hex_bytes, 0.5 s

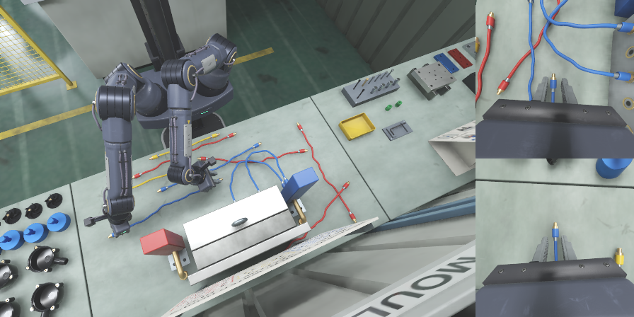R -458 959 104, -42 87 -26, -53 0 85, 26. L -80 955 309, 45 86 22, 43 0 -90, 26. Base. Camera 1019, 1 92 38, 100 -1 0

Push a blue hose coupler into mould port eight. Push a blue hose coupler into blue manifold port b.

8818328777C480D856C307AB7D88168517F2789C32800800800
